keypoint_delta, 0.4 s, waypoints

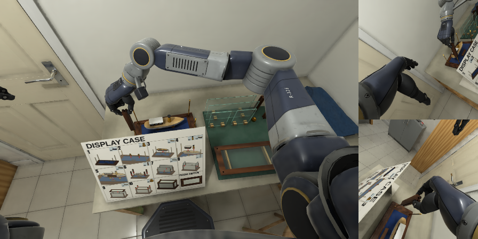R -192 452 329, 0 100 0, -98 0 -20, 5, tips 15 33 124, 15 61 125, 7 45 62, -10 43 56, -22 42 51. L -452 310 214, 8 98 19, -36 21 -91, 96, tips 15 12 123, 21 -106 124, 4 -106 125, -13 -107 122, -28 -104 102. Base. Head -9 56. Camera 1541, 0 83 55, 100 0 0

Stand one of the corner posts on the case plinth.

R500509500494499498504499500t501509497i501491497r500500500l500500500 L500500500 B500500500
